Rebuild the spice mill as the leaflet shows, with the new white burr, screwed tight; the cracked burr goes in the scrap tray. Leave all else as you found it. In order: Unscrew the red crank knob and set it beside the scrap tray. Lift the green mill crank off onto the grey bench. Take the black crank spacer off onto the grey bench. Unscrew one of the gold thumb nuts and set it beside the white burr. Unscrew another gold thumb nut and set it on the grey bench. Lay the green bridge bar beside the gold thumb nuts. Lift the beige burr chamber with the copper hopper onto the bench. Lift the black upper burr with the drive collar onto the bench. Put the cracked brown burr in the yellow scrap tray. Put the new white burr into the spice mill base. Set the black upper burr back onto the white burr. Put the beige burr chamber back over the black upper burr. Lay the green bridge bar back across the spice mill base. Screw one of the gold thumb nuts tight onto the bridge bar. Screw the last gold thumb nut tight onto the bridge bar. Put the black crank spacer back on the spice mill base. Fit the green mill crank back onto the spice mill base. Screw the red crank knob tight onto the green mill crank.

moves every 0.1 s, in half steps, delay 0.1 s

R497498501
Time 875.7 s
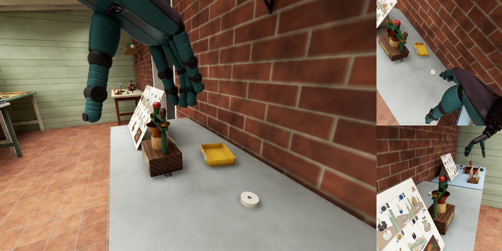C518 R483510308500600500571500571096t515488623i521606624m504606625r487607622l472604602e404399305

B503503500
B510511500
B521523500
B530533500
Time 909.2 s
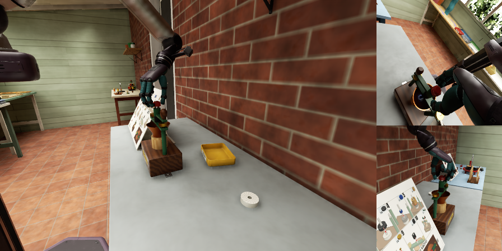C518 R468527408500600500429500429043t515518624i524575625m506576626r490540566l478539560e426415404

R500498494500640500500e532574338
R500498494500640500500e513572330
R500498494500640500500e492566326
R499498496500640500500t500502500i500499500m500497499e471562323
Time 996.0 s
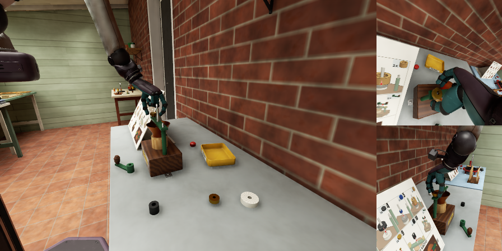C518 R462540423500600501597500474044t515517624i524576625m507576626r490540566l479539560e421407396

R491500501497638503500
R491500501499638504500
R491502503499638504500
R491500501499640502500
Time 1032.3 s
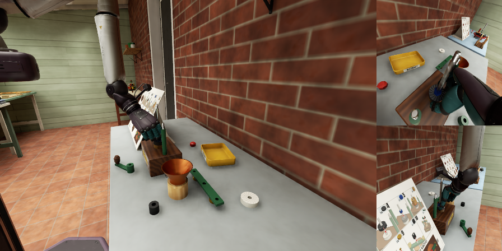C518 R468563406528593525566500425028t515516625i515576626m506544574r490540566l478539560e428429420

Rt500503499i500494499m500500499r500500499l501500499
Rt501510498i501488497m500500497r500500497l501500497
Rt501515497i502483496
R498500499t501516497m500500497r500500497
Rt501518497i502481496m500500497r500500497l501500497
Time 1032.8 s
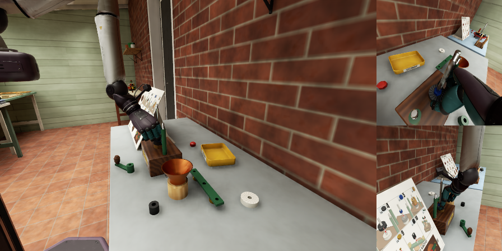C518 R468563406528593525566500425026t515518624i515573625m506544572r490540563l479539557e428429420

Rm500500497
R498500499m500500497r500500497
Rm500500497r500500497l500500498
hold
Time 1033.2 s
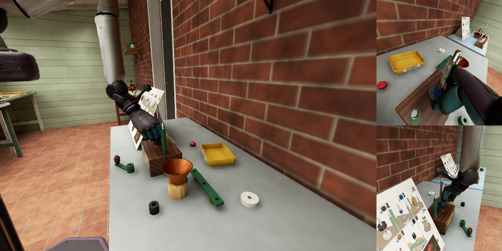C518 R468563406528593525566500425026t515518624i515573626m506544568r490540560l480539555e428429420

Rm500500497r500501497l500500498
hold
hold
R498482499m500501498r499501499l500501499
R498460499
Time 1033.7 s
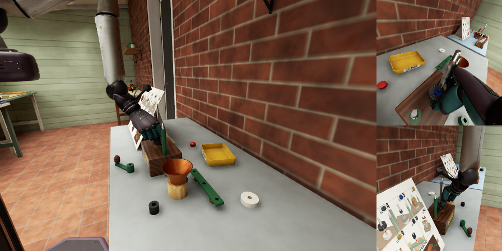C518 R468563406528593525566500425026t515518624i515573626m506544564r491541557l479539552e428429420

R497426501
R497398501r500501499l500501499
R496382501
R496380501
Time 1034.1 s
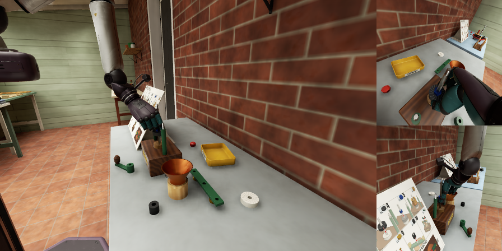C518 R468551406528593525566500425026t515518624i515573626m506545563r490542556l478541551e424420420

R496380501
R496382499
R496392499
R496408499
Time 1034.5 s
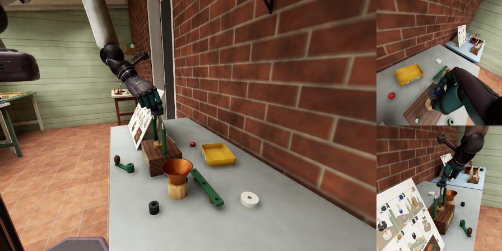C518 R468531406528593525566500425026t515519624i515573626m506545563r490542556l478541551e411402419

R498440499
R500468500
hold
hold
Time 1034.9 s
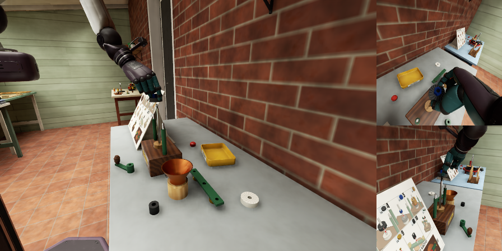C518 R468522407528593525566500425026t515518625i515573626m506545563r490542556l478541551e401394419

hold
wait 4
R499498496
hold
hold
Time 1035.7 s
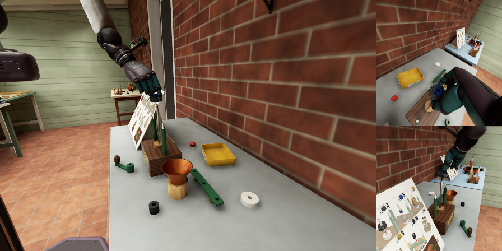C518 R468522406528593525566500425026t515518625i515573626m506545563r490542556l478541551e401393419

hold
hold
R492494470500494500500
R485492441500486500500
R482512411498478499500t500517496r500501500l500501500
